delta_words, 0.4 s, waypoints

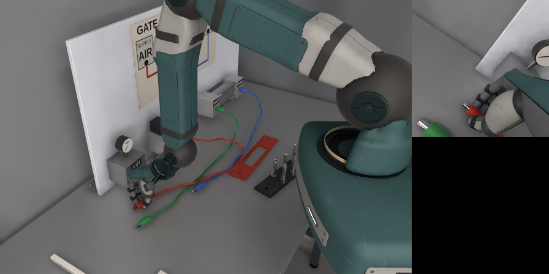R -171 699 738, -9 99 -9, -75 -1 67, 11, tips 15 35 123, 22 61 125, 4 61 123. Base. Camera 713, 0 55 83, 100 0 0

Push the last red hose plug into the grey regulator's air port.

R right 2 down 2 near 2 tipaway 0 close 11t503526488i499479491m500494498 B500500500
